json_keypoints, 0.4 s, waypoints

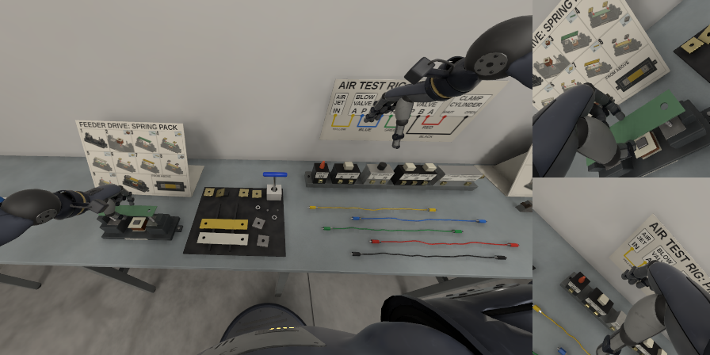R 467 -380 357, 0 0 -100, 100 0 0, 96, tips 15 -12 123, 21 106 124, 4 106 125, -13 107 122, -28 104 102. L 504 374 126, 4 -1 -100, -98 19 -4, 20, tips 15 -22 124, 16 -70 125, 7 -45 63, -10 -42 56, -22 -41 51. Base. Camera 127 -14 620, 65 -12 -75, -18 -98 0
{"right": {"points": [467.4, -380.3, 477.4, 409.2, -380.3, 357.5, 525.2, -380.2, 357.4], "thumb": [15.0, -12.1, 123.1], "index": [21.1, 105.7, 124.2], "middle": [4.0, 106.3, 125.3], "ring": [-12.5, 106.7, 121.6], "little": [-28.1, 104.4, 102.2]}, "left": {"points": [499.7, 375.0, 245.7, 484.7, 377.5, 124.9, 524.0, 369.9, 126.5], "thumb": [15.0, -22.2, 124.4], "index": [15.6, -70.2, 125.3], "middle": [6.5, -44.5, 62.8], "ring": [-10.0, -42.1, 56.3], "little": [-21.7, -41.4, 50.7]}, "base": [0.0, 0.0, 0.000]}

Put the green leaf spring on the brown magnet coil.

{"right": {"points": [467.7, -380.3, 477.3, 409.5, -380.5, 357.4, 525.5, -380.4, 357.1], "thumb": [14.9, -12.0, 123.1]}, "left": {"points": [499.2, 389.0, 232.7, 491.4, 390.0, 112.3, 516.1, 385.4, 113.3], "thumb": [15.9, -34.1, 122.2], "index": [16.1, -59.1, 123.4], "middle": [6.5, -44.6, 62.7], "ring": [-10.5, -41.6, 56.8], "little": [-21.0, -40.6, 51.4]}}
